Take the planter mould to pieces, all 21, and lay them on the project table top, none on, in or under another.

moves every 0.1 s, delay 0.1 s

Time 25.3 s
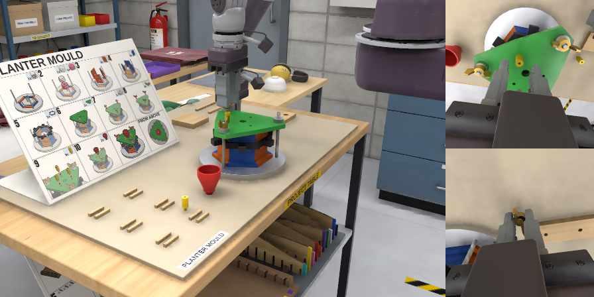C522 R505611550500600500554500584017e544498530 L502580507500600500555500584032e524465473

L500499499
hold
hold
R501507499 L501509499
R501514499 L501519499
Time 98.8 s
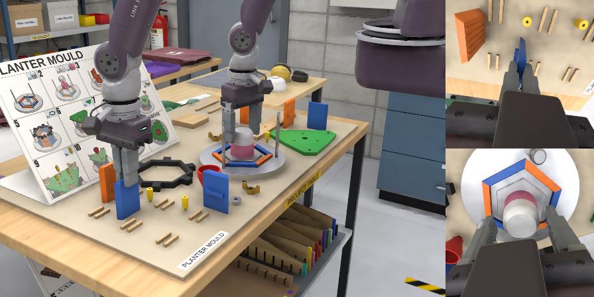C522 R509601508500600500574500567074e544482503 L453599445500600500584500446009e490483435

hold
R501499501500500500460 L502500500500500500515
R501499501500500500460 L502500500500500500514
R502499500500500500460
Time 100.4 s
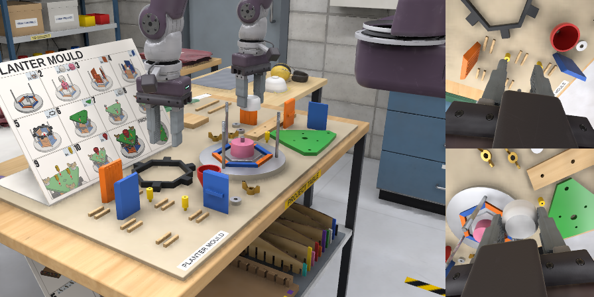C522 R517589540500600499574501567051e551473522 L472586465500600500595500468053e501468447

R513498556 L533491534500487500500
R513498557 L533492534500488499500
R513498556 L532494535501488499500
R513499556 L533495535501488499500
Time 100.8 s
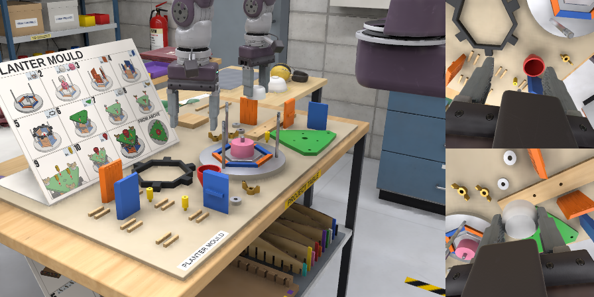C522 R522589563500600499574501567051e556476536 L485583479499600499599501486073e510464457

R513499556 L533497534501487499500
R513503553 L533498534501487499500
R510519542 L533499534501488499500
R507538529 L533499534500488499500
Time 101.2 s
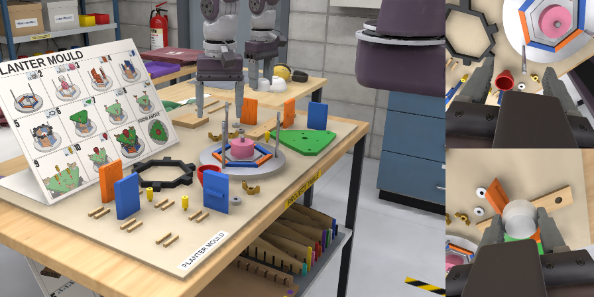C522 R527590586500600499574500567051e561482548 L498582493499600500600501504073e519463466

R504547519 L531499532500488499500
R503544513 L527499528501490500500
R501527506 L517499517501494500500
hold
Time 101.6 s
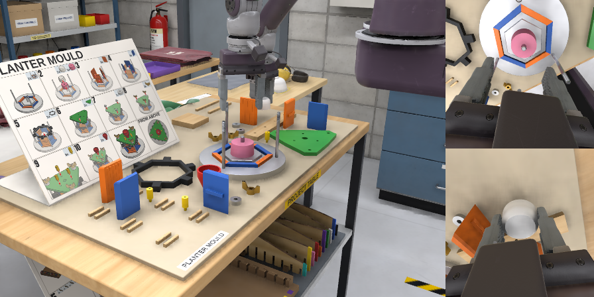C522 R529608594501600499574500567051e562501554 L510582506499600499598501519073e528464474

hold
hold
hold
hold
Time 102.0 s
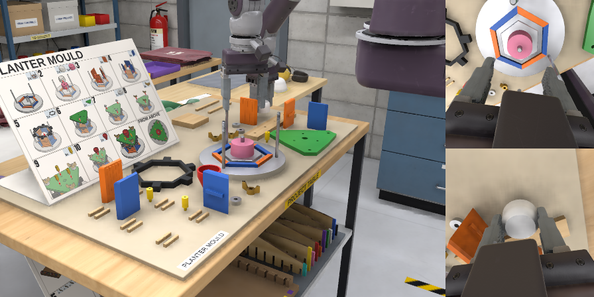C522 R529609594500600500574500567051e562504554 L511582506500600500598500520073e529465475

hold
L500499499
R501499498
hold
L500500499
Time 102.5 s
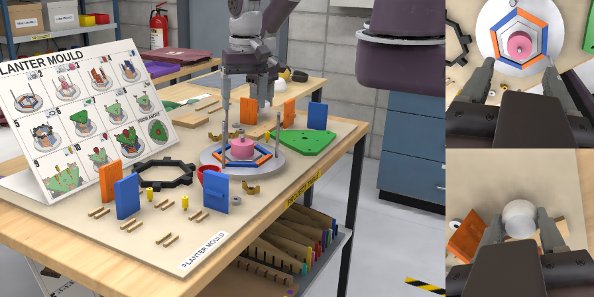C522 R529609594500600500574500567051e562504554 L511582506500600500598500520073e529465475

hold
R500501499 L500508499
R500505498 L500524498
R500509498 L500538497
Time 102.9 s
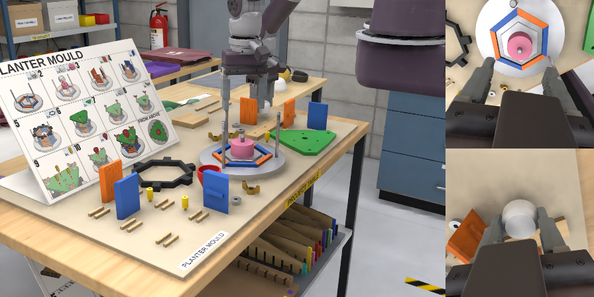C522 R529610594500600500574500567051e562505554 L511583507500600500598500520073e528466475

R500510499 L500545498
R500509499 L501542498501499500500
R500506499 L501533498
R501502498 L501521498501500500500
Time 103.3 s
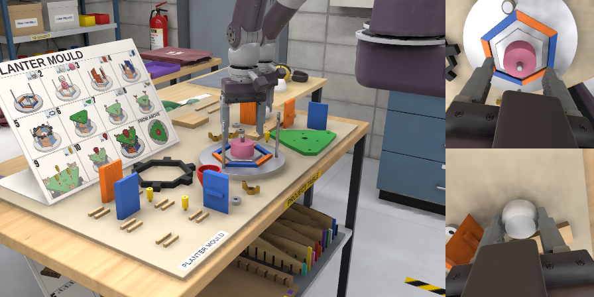C522 R529614594500600500574500567051e562509554 L511600506500600499598500521073e525480480

L501512498
R501500498 L500505498
L500501499
hold
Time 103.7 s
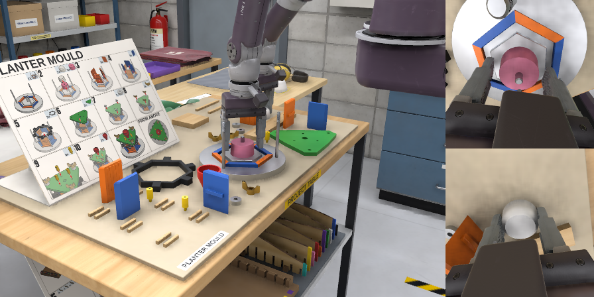C522 R529615594500600500574500567051e562510554 L511607506500600500598500521073e525486481

R500500499500500500515 L500499499500500500460
R500500499500500500514 L500499499500500500460
L500499499500500500460
L501499499500500500490
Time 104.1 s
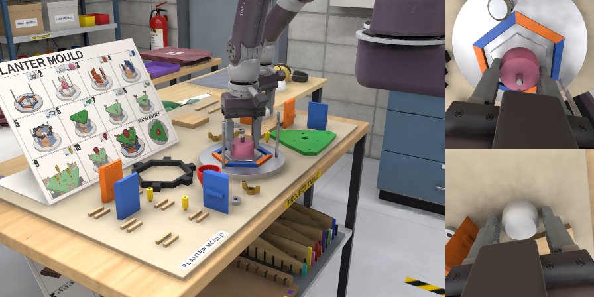C522 R529615594500600500574500567065e562511554 L511607506500600500598500521053e525486481

R501496498 L501497499500500500490
R501489498 L500485499500500500490
R501481498 L500470499
R502471498 L500455498
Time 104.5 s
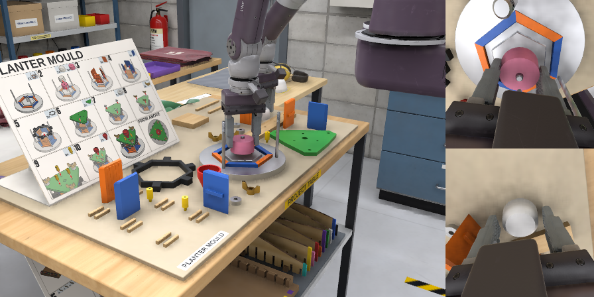C522 R529613594500600500574500567065e562509554 L511603506500600500598500521053e525484480

R503465497 L499447496
R504462496 L494446486
R505462495500500500500 L487453473500500500500
R506462494 L480468461
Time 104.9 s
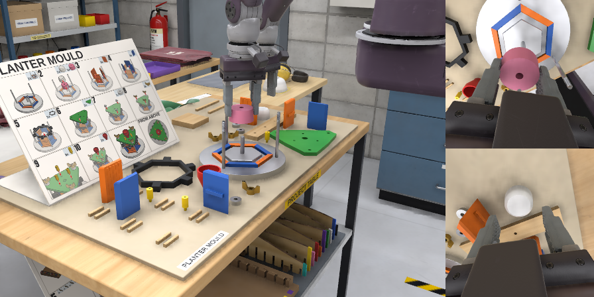C522 R530599593500600500574500567065e563495554 L509582503500600501598500521053e527467474

R509463493500500500530 L476484453
R511464492 L474497448
R513466491 L473505447
R514468490e505484496 L473512448e470503479
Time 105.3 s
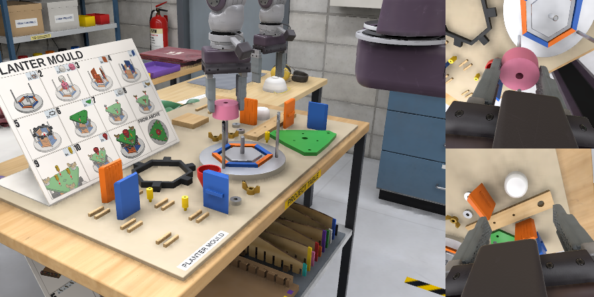C522 R534584591499600501574500567094e566480551 L499577484501600501598499520053e521457462

R512472491e510478491 L474516448e481503490
R508482494 L475518449
L475519449
L474520449
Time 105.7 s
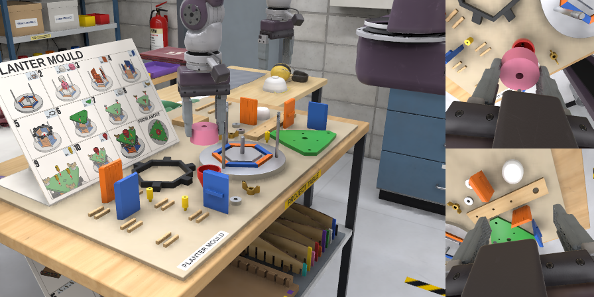C522 R537575588499600501574500567094e570469548 L488584464501600501598499521053e509460452

L475522451
L478530455
L481537459
L484539465
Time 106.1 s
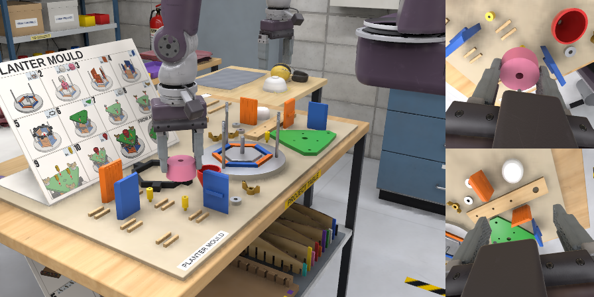C522 R537575588500600500574500567094e570470548 L478595446501600501598499521053e498469439

L487536471
L493523482
L498508493
L501500499499500501500
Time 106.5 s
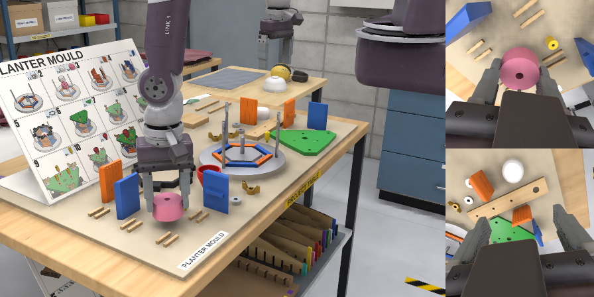C522 R537575588500600500574500567094e570470548 L473607436501600501598499521053e492483431

R502499500
hold
L501500499
L501507499
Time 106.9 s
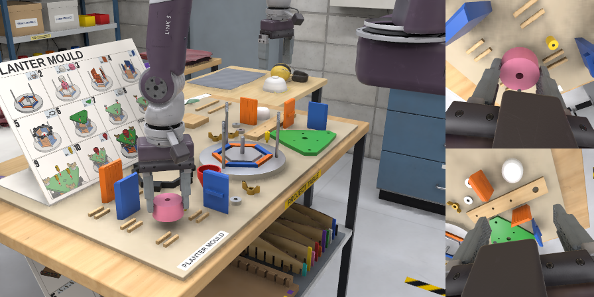C522 R537575588500600500574500567094e570469548 L473607436500600500598500521053e492483431

L501513499
L501512500
L500507500
L501503500
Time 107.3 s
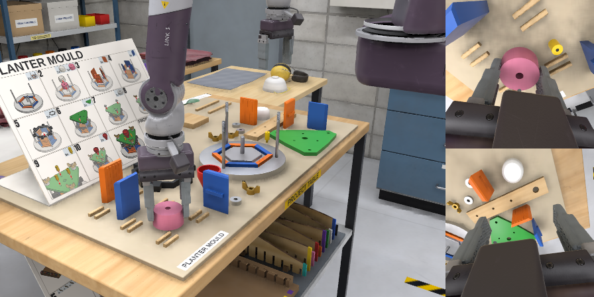C522 R537575588500600500574500567094e570469548 L473612436500600500598500521053e491487431

L501501499500500500515
L501501499500500500514
hold
hold
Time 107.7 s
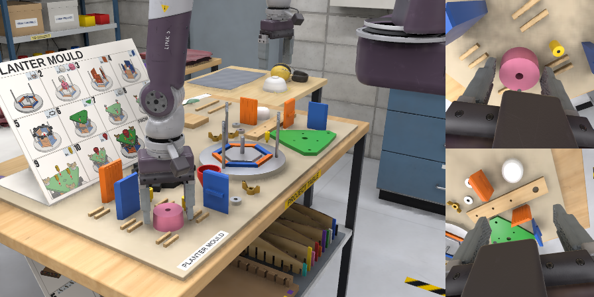C522 R537575588500600500574500567094e570469548 L473613436501600500598499521067e491488431

L501496500
L501485500
L502472499
L507459496
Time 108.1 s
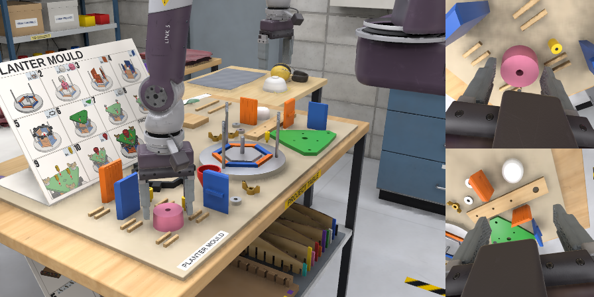C522 R537575588500600500574500567094e570469548 L473609436500600500598500521067e491486431

L511451493500500500527
L514447491
L515447490
L515450490
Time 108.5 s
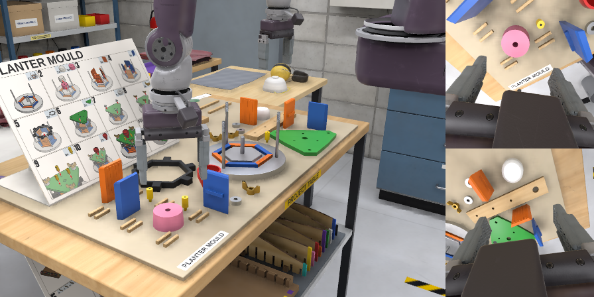C522 R537575588500600500574500567094e570469548 L477589433499600500598501521094e497468429

L513457492e528465492
L509473495e520481495
Le507494498
hold
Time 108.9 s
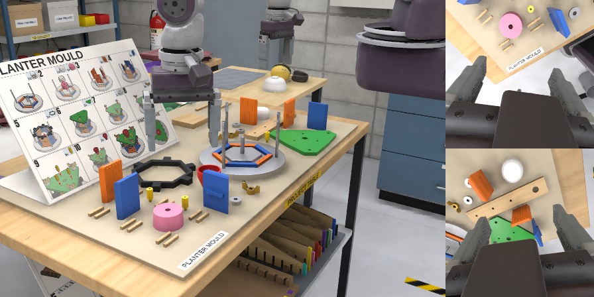C522 R538575588500600500574500567094e570470548 L481575431500600500598500521094e508453426

L500500499
hold
hold
hold
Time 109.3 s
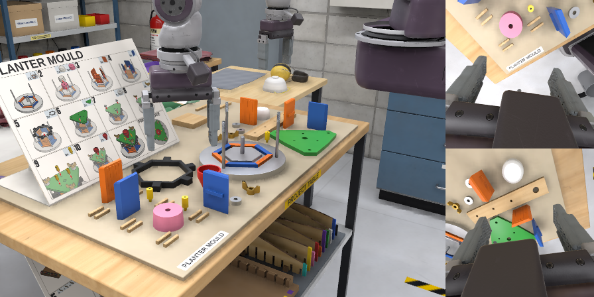C522 R537575588500600500574500567094e570470548 L481575431500600500598500521094e507453426

hold
hold
hold
hold
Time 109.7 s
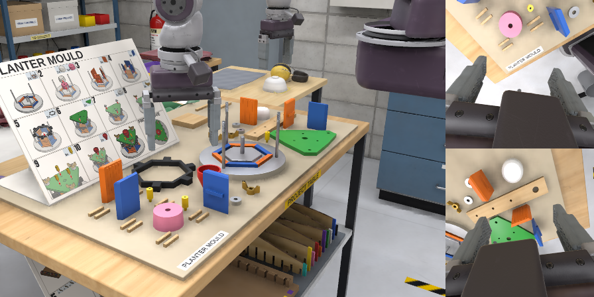C522 R537575588500600500574500567094e570470548 L481575431500600500598500521094e507453426

hold
hold
hold
hold
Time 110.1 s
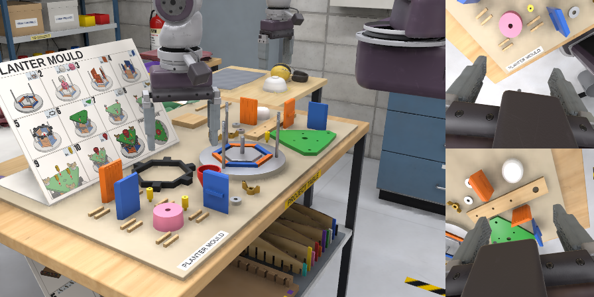C522 R537575588500600500574500567094e570470548 L481575431500600500598500521094e507453426

hold
hold
hold
hold
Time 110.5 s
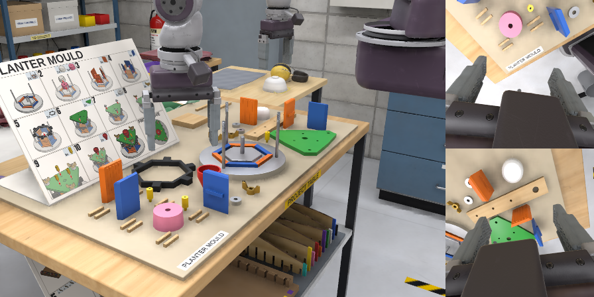C522 R537575588500600500574500567094e570470548 L481575431500600500598500521094e507453426

done
